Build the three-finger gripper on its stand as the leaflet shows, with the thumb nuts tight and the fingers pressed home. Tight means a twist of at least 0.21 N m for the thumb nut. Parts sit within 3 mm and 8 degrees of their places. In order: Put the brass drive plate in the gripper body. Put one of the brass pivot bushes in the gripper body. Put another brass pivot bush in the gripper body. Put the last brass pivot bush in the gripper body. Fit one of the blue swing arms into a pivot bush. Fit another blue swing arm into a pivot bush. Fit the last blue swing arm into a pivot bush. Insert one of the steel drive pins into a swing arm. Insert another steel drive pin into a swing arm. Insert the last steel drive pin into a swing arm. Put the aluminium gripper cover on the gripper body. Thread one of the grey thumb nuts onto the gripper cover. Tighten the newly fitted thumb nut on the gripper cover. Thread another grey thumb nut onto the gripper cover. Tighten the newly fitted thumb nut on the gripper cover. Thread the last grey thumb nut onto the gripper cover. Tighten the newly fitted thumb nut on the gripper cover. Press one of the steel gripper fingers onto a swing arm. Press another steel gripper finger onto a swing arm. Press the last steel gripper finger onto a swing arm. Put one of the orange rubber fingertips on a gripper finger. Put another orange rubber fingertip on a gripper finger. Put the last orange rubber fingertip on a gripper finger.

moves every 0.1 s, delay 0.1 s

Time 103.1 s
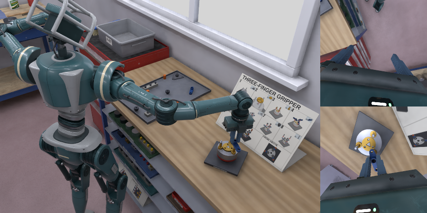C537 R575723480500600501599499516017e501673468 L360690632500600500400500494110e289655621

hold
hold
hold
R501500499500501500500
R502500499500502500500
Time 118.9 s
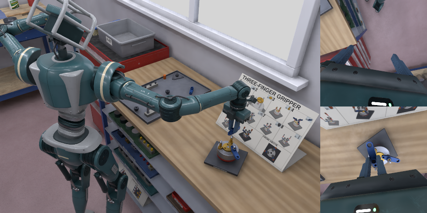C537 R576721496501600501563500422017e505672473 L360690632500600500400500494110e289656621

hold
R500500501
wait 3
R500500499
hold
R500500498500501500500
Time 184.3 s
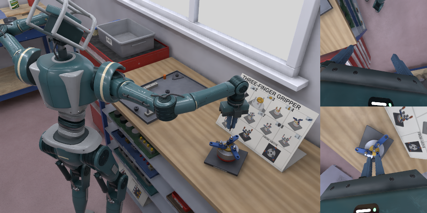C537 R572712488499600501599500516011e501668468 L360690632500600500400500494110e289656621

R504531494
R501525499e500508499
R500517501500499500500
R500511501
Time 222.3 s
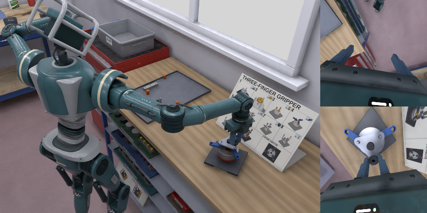C537 R576724480500600501588500548026e506668452 L375690620500600500400500505110e302655617

hold
R500502501
R501503501
R501504501
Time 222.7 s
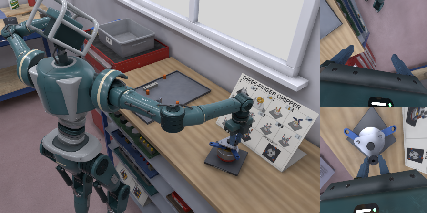C537 R576725479500600501588500548026e506668452 L375690620500600500400500505110e302655617

R500504501
R500503501
hold
R500500501
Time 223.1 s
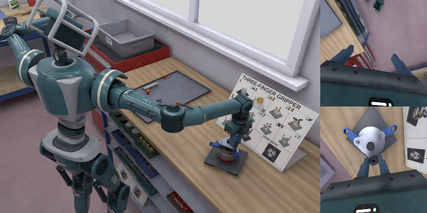C537 R576726479500600501588500548026e506668452 L375690620500600500400500505110e302655617

hold
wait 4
R501500501
hold
hold
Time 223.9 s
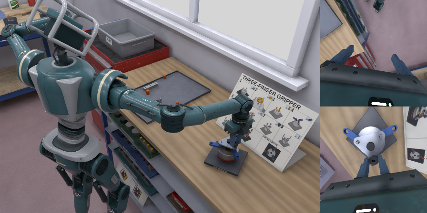C537 R576726479500600501588500548026e506668452 L375690620500600500400500505110e302655617

R501500501501500500506
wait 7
R501500501500500500500
hold
hold
hold
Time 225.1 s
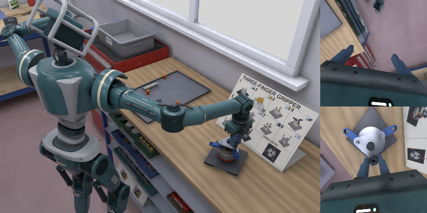C537 R576726479499600501588500548027e506668452 L375690620500600500400500505110e302655617

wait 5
R501500501500503500500
R501500501500509500500
R501500501500514500500
R501500501500515500500
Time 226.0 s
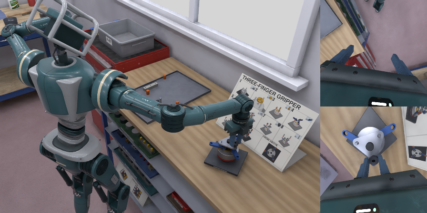C537 R576726479499600501592500540027e506668452 L375690620500600500400500505110e302655617

R501500501500515500500
R501500501500516500500
R501500501500516500500
R501500501500515500500
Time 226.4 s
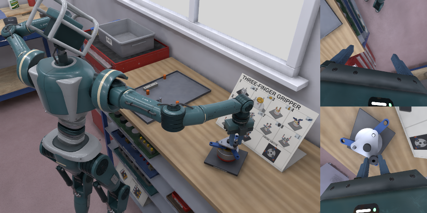C537 R576726479499600501598500518027e506667452 L375690620500600500400500505110e302655617

R501500500500515500500
R501500500500516500500
R500500500500516500500
R500500501500516500500
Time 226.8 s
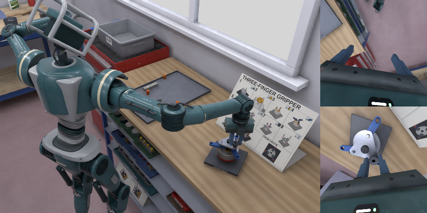C537 R576726479500600501600500495027e506667452 L375690620500600500400500505110e302655617

R500500501500515500500
R500500501500515500500
R501500500500515500500
R501500500500515500500
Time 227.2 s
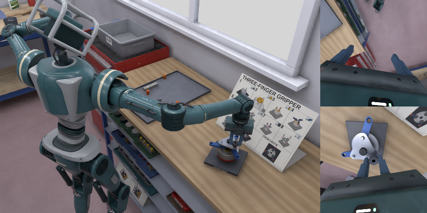C537 R576726479500600501596500472027e506666452 L375690620500600500400500505110e302655617

R501500501500516500500
R501500501500515500500
R501500501501511500500
R501500500501506500500
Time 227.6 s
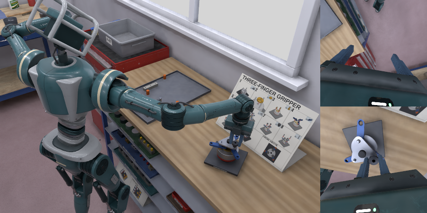C537 R576726479500600501587500451027e507666453 L375690620500600500400500505110e302655617

hold
hold
R500500501500502499500
R501500500500516500500
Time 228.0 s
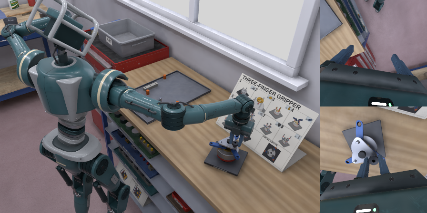C537 R576726479500600501585501448027e507666452 L375690620500600500400500505110e302655617

R501500500500531500500
R501500500500538500500
R501500500500539500500
R501500500500539500500
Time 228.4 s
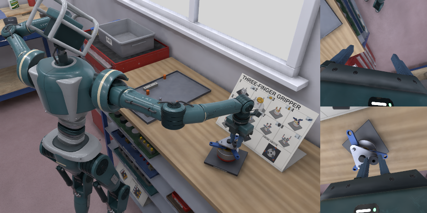C537 R576726479501600501553501415027e507665453 L375690620500600500400500505110e302655617

R501500500500539500500
R501500500500538500500
R500500500500538500500
R500500500500539499500
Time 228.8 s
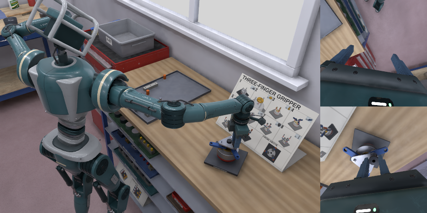C537 R577726479501600500496501400027e507664453 L375690620500600500400500505110e302655617

R500500500500539500500
R501500500500539500500
R501500500500539500500
R501500500500539500500
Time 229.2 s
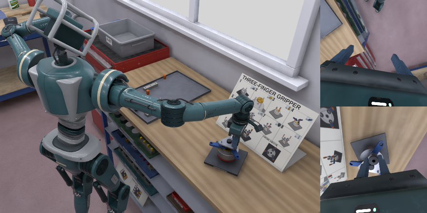C537 R576726478501600500446500416027e506663453 L375690620500600500400500505110e302655617

R501500500500539500500
R501500500500539500500
R501500501500539500500
R501500501500539500500
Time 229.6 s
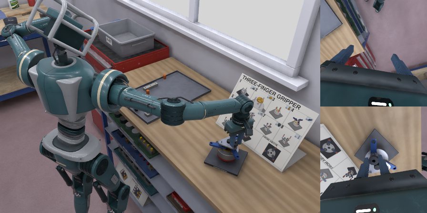C537 R576726478501600499405500468027e506661453 L375690620500600500400500505110e302655617

R501500501500538500500
R501500501500539500500
R501500501500539500500
R501500501500536500500
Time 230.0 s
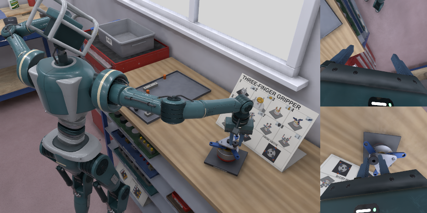C537 R576726478500600499404500527027e506660453 L375690620500600500400500505110e302655617

R501500501500522499500
hold
R501500501501501500500
hold
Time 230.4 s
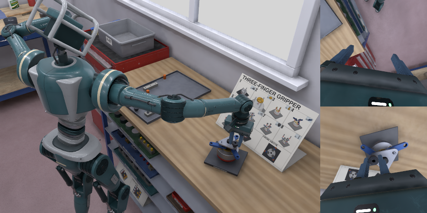C537 R576726478499600499414500552027e506659454 L375690620500600500400500505110e302655617

hold
R500500500500500500515
hold
hold
hold
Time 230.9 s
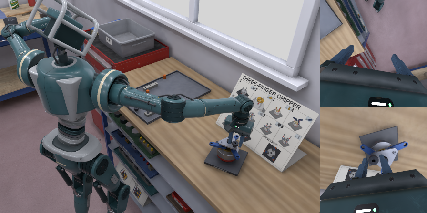C537 R576726478499600499415500552039e506659454 L375690620500600500400500505110e302655617

hold
hold
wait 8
R500500500500493500500
R500500500500481500500
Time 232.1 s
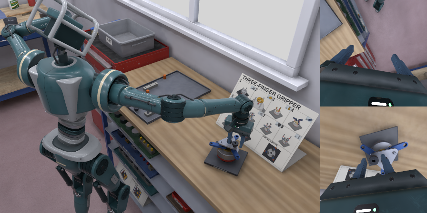C537 R576726478499600499415500552042e506659454 L375690620500600500400500505110e302655617

R501500501500473500500
R501500501500470500500
R500500500500469500500
R499500500500470500500
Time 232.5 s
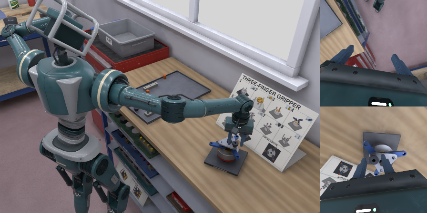C537 R576726479500600499402500518042e506659454 L375690620500600500400500505110e302655617

R500500500500470500500
R500500500500470500500
R500500500500470500500
R500500499500470500500
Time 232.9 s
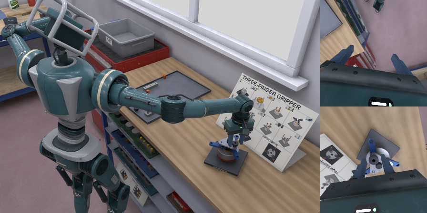C537 R576726479500600499404500471042e506659454 L375690620500600500400500505110e302655617

R500500499500470500500
R500500500500470500500
R500500501500470499500
R500500501500470499500
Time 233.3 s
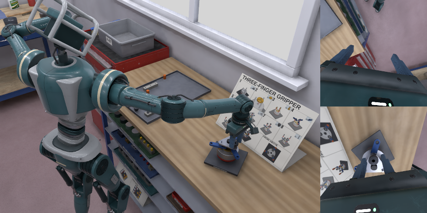C537 R576726478501600499427500431042e506659454 L375690620500600500400500505110e302655617

R500500500500470500500
R500500500500470500500
R500500500500470500500
R500500500500470500500
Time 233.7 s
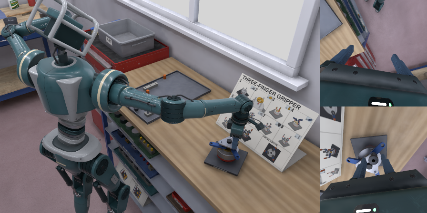C537 R576726479502600500466500406042e506659453 L375690620500600500400500505110e302655617

R501500500500470500500
R501500500500470500500
R500500500500470500500
R500500500500470500500
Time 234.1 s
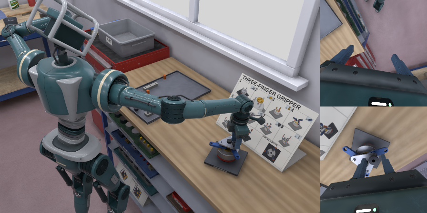C537 R576726479502600500512500401042e506660453 L375690620500600500400500505110e302655617

R500500500500470500500
R500500500500470500500
R500500500500470500500
R500500500500470500500
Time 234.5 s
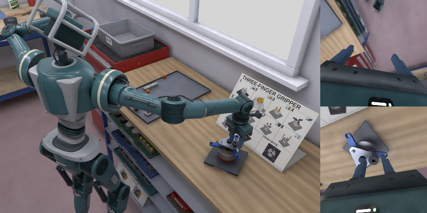C537 R576726479501600501555500417042e506660453 L375690620500600500400500505110e302655617

R500500500500470500500
R500500500500477500500
R500500500500490500500
hold
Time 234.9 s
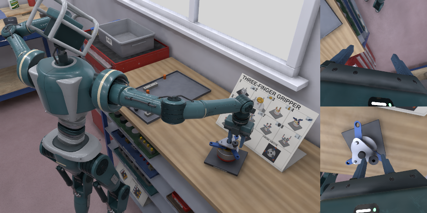C537 R576726479501600501585500447042e506660453 L375690620500600500400500505110e302655617

hold
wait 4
R499500499500500500496
hold
R500500500500500500496
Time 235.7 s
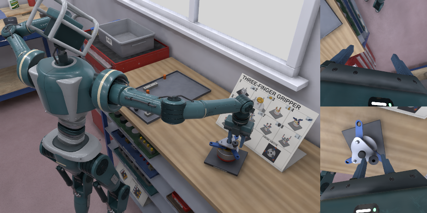C537 R576726479501600501585500448038e506660453 L375690620500600500400500505110e302655617

hold
R500500500500500500496
R500500500
R500500500500500500496
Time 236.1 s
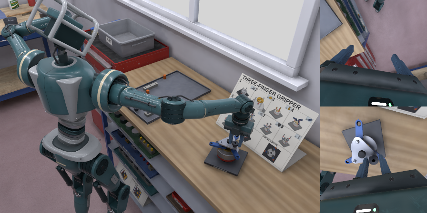C537 R576726479501600502585500448030e506660453 L375690620500600500400500505110e302655617

hold
R500500500500500500496
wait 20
R500500500500509500500
R500500500500525500500
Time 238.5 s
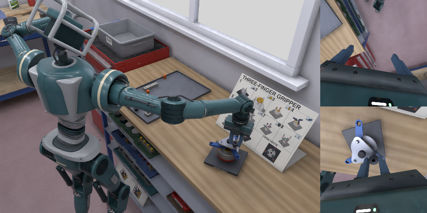C537 R576726479501600502585500448027e506660453 L375690620500600500400500505110e302655617

R500500500500535500500
R500500500500538500500
R500500500500539500500
R500500500500539500500
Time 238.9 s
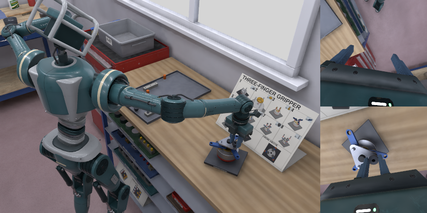C537 R576726479501600501552500415027e506659454 L375690620500600500400500505110e302655617

R500500500500539500500
R500500500500539500500
R500500500500539500500
R500500500500538500500
